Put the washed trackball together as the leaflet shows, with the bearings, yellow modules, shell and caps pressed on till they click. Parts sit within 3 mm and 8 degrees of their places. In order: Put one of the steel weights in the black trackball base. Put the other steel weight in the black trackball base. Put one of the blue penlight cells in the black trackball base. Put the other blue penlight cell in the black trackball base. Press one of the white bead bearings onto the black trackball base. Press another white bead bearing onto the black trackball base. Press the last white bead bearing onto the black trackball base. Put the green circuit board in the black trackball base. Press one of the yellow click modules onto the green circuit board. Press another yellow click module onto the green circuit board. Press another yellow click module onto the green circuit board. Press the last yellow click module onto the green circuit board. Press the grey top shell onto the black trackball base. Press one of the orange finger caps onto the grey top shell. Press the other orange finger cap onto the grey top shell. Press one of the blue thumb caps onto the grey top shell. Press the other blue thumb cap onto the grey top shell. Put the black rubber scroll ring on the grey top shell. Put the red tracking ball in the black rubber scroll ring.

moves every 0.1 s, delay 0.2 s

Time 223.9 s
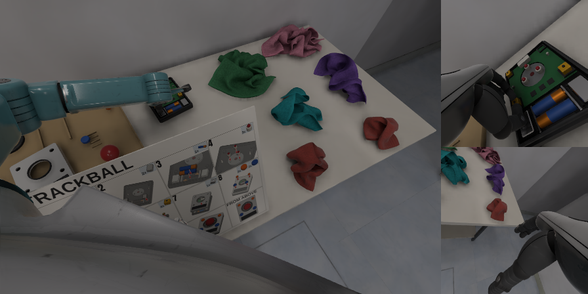C559 R623595278500600500534500594096t515488623i521606624m504606625e612578190 L442639371493600505563509423003t518466606i519442608m507455563e403569312 E520560

hold
Lt501498499
Lt500499500i500501500
Lt500501500i500499500
hold
Lt500502500i500498500
Lt500503500i500497500
Lt500504500
hold
L500501499t500503501
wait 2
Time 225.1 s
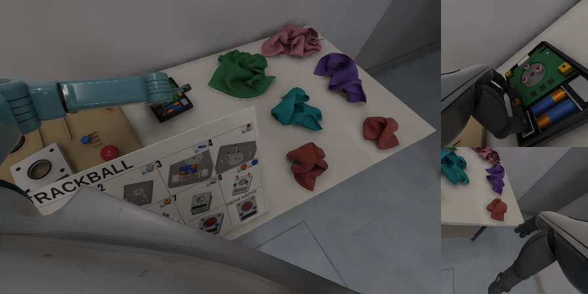C559 R623595278500600500534500594096t515488623i521606624m504606625e612578190 L442639371493600505563509423008t518470605i519438608m507455563e403569311 E520560

L500496500
L500490500
L500483500t500500501i500499500m500501503
L501479500t499498501i499499500m500500506
L500481500m500500506
L500486500t500499500m500500506
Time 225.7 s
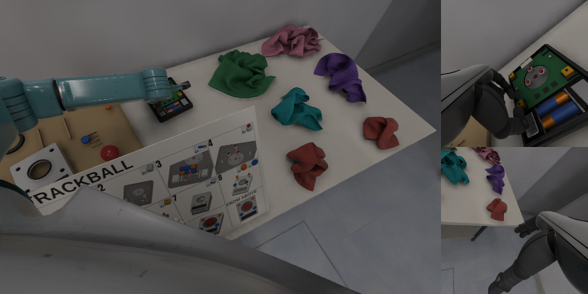C559 R623595278500600500534500594096t515488623i521606624m504606625e612578190 L442634371493600505563509423009t518471606i518437608m507456565e402567312 E520560

L500493500m500501505
Lm500501504
Lm500500502
hold
Lm500500501
